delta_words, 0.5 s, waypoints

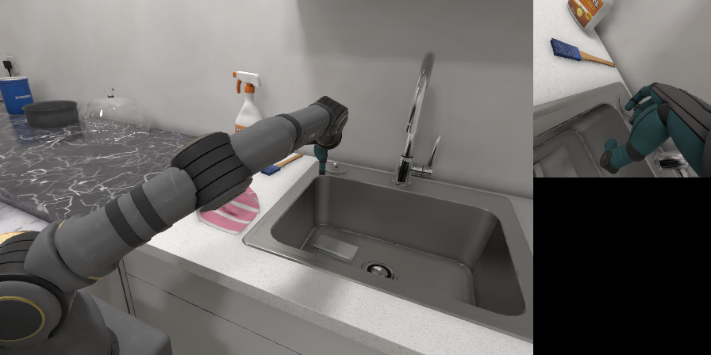R 150 332 752, 11 99 13, 13 -14 98, 33, tips 13 8 92, 13 71 92, 5 36 62. Camera 1313, 1 43 90, 100 -2 0

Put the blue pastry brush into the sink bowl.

R left 74 down 10 away 81 tipaway 2 ccw 32 tipright 19 open 1t500500500i500500500m500500500
